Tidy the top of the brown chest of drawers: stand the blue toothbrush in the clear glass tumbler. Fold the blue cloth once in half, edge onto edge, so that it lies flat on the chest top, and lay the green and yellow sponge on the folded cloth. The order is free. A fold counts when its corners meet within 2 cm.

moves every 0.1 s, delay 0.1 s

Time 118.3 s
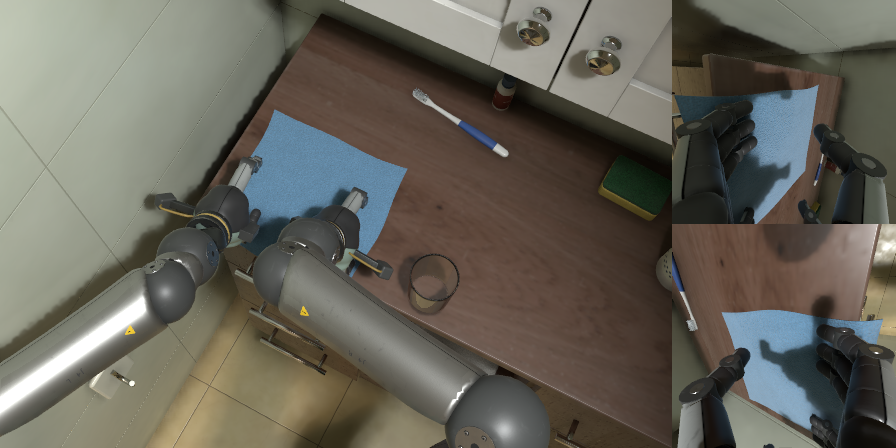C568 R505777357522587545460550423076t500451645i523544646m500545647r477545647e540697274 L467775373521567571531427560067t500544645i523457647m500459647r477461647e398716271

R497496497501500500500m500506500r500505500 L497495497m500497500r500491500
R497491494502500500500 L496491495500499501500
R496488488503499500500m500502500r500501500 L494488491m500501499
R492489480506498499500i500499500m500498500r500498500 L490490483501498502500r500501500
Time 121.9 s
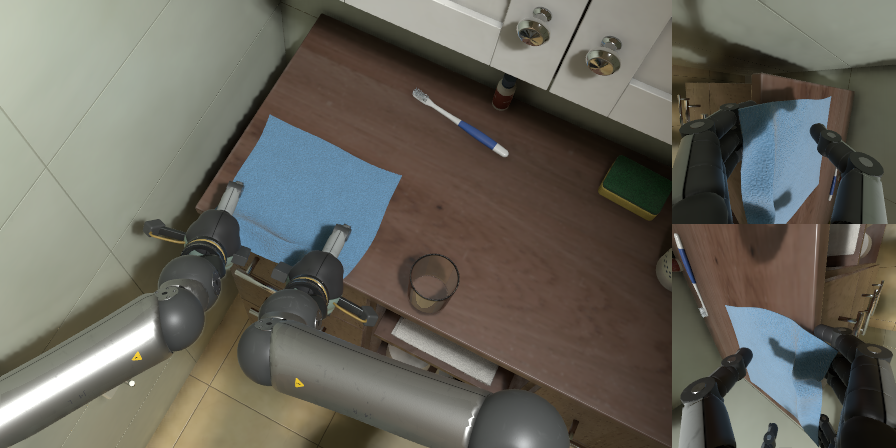C568 R501779346522576561464564432068t500455645i523540647m500540647r477540647e545698270 L461779365509568573533429562056t500538645i523464647m500464647r477460646e397712268

R498500497t500505500i500495500m500495500r500495500 L499500497t500495500i500505500m500505500
R498500497i500495500m500495500r500495500 Lt500495500i500505500m500505500
R498500497t500505500i500495500m500495500r500495500 L498500497t500495500i500505500m500505500
R498500497t500505500i500495500m500495500r500495500 Lt500495500i500505500m500505500
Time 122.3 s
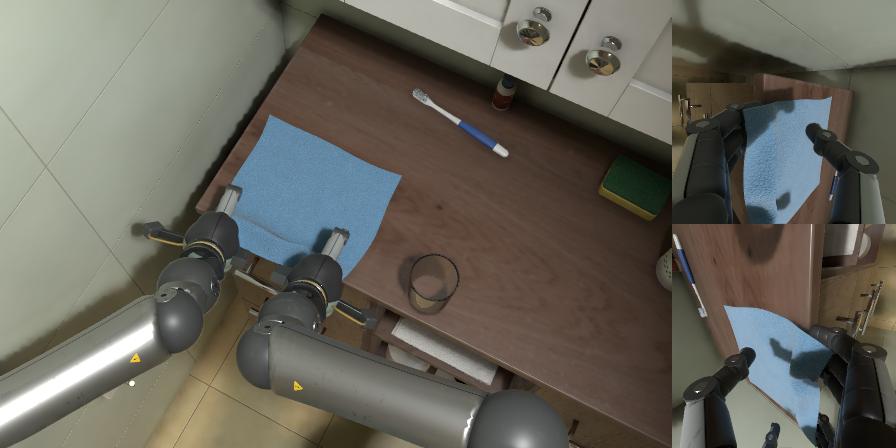C568 R500779346522576561464564432058t500459645i523535647m500535647r477535647e545698270 L461779365509568573533429562046t500533645i523469647m500470647r477459647e397712268

R498499497t500505500i500495500m500495500r500495500 L498500497t500495500i500505500m500505500
R499499496t500505500i500495500m500495500r500495500 Lt500495500i500505500m500505500
R499500496t500505500i500495500m500495500r500495500 L499499497t500495500i500505500m500505500
R498500497t500505500i500495500m500495500r500495500 L499499497t500495500i500505500m500505500
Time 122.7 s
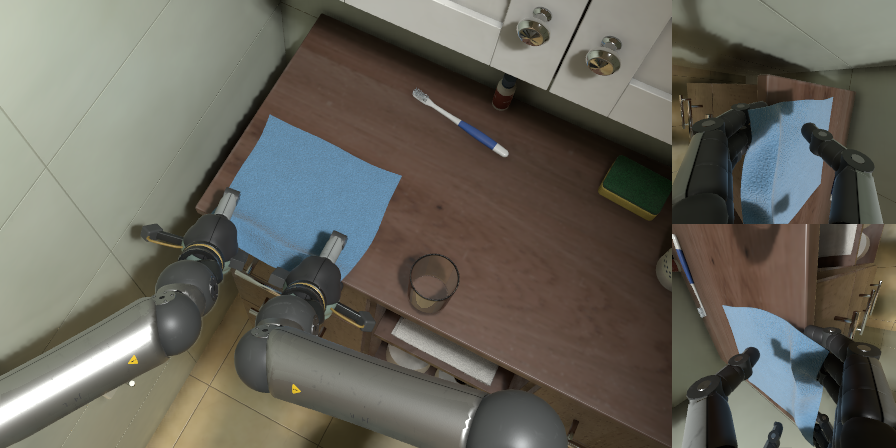C568 R500779345522576561464564432048t500464645i523530647m500530647r477529647e545698270 L460779364509568573533429562035t500528645i523475647m500475647r477459647e396712267

R498500497t500505500i500495500m500495500r500495500 L498500497t500495500i500505500m500505500
R498500497t500505500i500495500m500495500r500495500 Lt500495500i500505500m500505500
R498499497t500506500i500495500m500495500r500495500 L499500497t500495500i500505500m500505500
R498499497t500506500i500495500m500495500r500495500 L499500497t500495500i500505500m500505500
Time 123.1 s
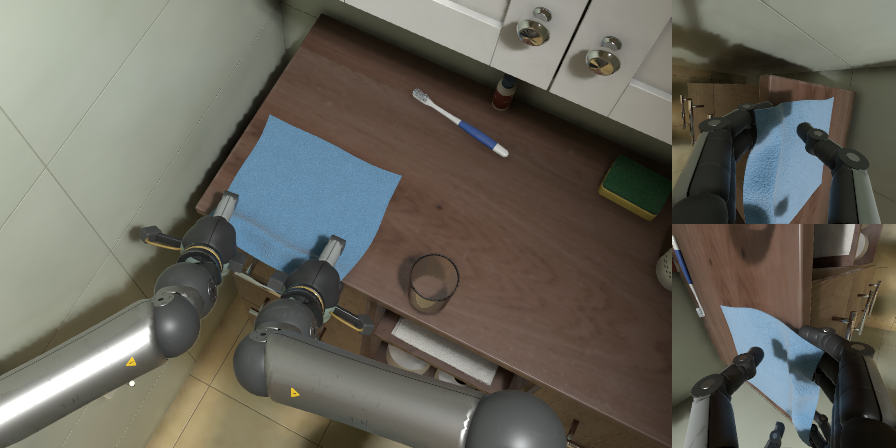C568 R499780344522577561464564432037t500469645i523524647m500524647r477524647e544698270 L460780363509568573533429562024t500522645i523481647m500481647r477459647e396711267

R499500497t500506500i500495500m500495500r500495500 L498499497t500495500i500505500m500505500
R499500497t500506500i500495500m500495500r500495500 L498499497t500495500i500505500m500505500
R498500497t500506500i500495500m500495500r500495500 Lt500495500i500505500m500505500
R498499496t500506500i500495500m500495500r500495500 L499500497t500495500i500505500m500505500
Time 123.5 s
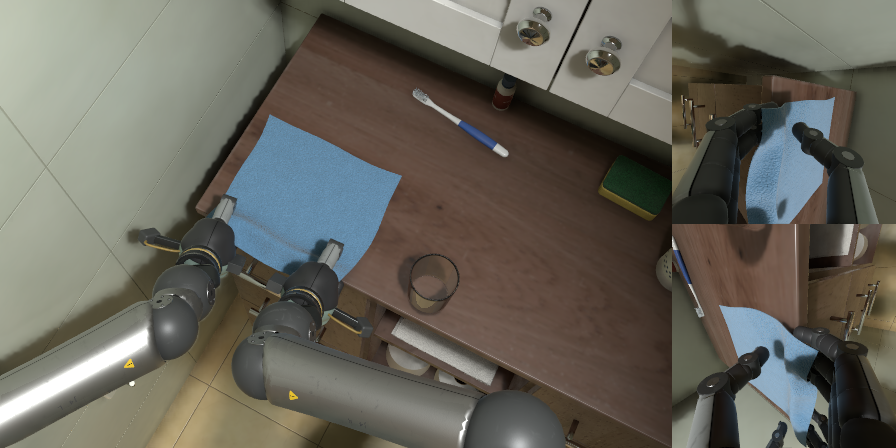C568 R499780343522577561464564432025t500475645i523518647m500518647r477518647e544697270 L460780363509568573533429562013t500517645i523486647m500486647r477459647e395711267

Rt500506500i500495500m500495500r500495500 L499500497t500495500i500505500m500505500
R499500497t500506500i500495500m500495500r500495500 L499500497t500495500i500505500m500505500
R498500497t500506500i500495500m500495500r500494500 Lt500495500i500505500m500505500
R498500497t500506500i500495500m500495500r500494500 L498499498t500495500i500505500m500505500
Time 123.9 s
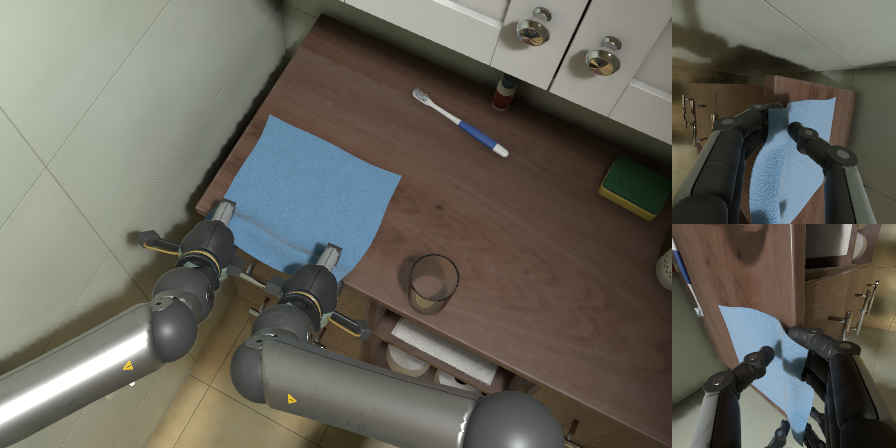C568 R499780342522577561464564432013t500482645i523513647m500513647r477513647e544697270 L459780362509568573533429562003t500512645i523492647m500492647r477459647e395711267

R498500497t500506500i500495500m500494500r500494500 L498499497t500495500i500505500m500506500
R499500497t500506500i500495500m500494500r500494500 L499500497t500495500i500505500m500506500
R499499497t500506500i500495500m500494500r500494500 L499500497t500494499i500505500m500507499
R499499497t500506500i500494500m500494500r500494500 Lt500496498i500502499m500505498r500502500
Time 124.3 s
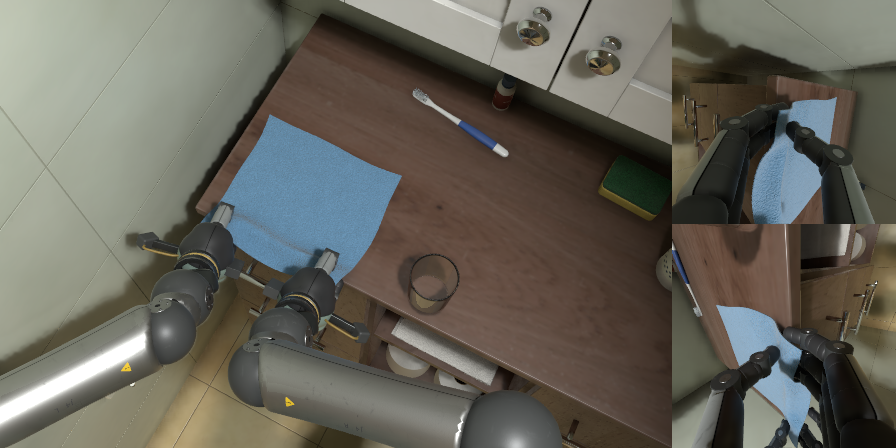C568 R498781341522577561464564432001t500488645i523507647m500507647r477506647e543697270 L459781361509568573533429562000t500510646i523497647m500493649r477459647e394711267

Rt500506500i500494500m500494500r500495500 L499499498t500492497i500503499m500507497r500505500
R499499498t500507499i500495500 Lt500489495i500504498m500509496r500506500
Rt500506498i500498499m500495498r500498499 Lt500488495r500506500
Rt500510496i500497498m500491496r500496498 Lm500510496
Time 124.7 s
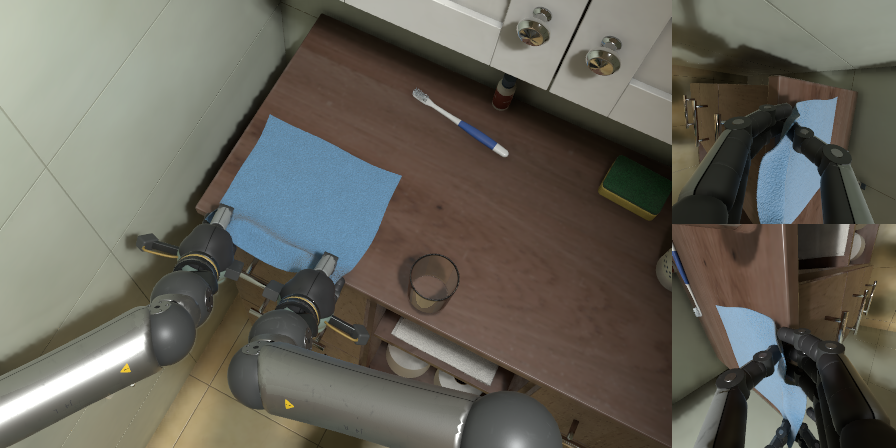C568 R498781341522577560464564432000t500490647i523501647m500507649r477501647e543697269 L459781361509568573533429562000t500508646i523501646m500493649r477463647e394711267

R499499499t500513494i500496497m500489495r500495497
Rt500513494i500496498 Li500501499
Ri500497499 Lt500490495m500512495
Li500501500
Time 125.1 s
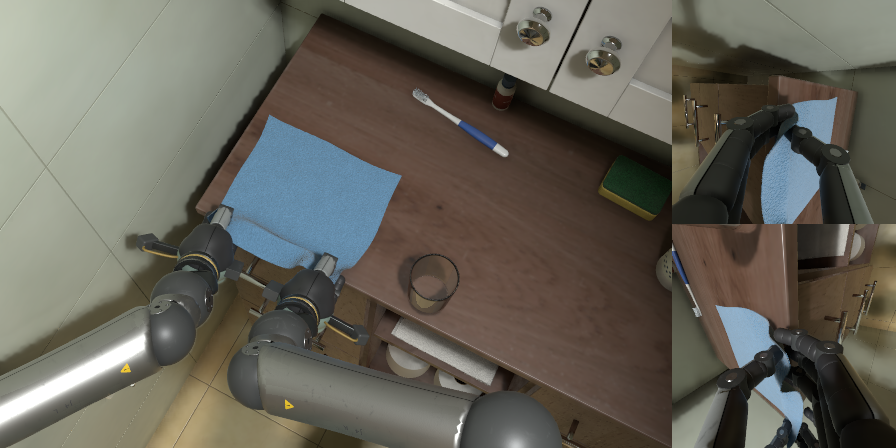C568 R498781341522577560464564432000t500491646i523497644m500508649r477498645e543697270 L459781361509568573533429562000t500507645i523503644m500492649r477466647e394711267

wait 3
Lt500491496
hold
L499499498
R498499496499500500500 L497499496499500501500
R496499492497500501500 L495498492497500502500
R493498486495500503500 L493497486494500503500
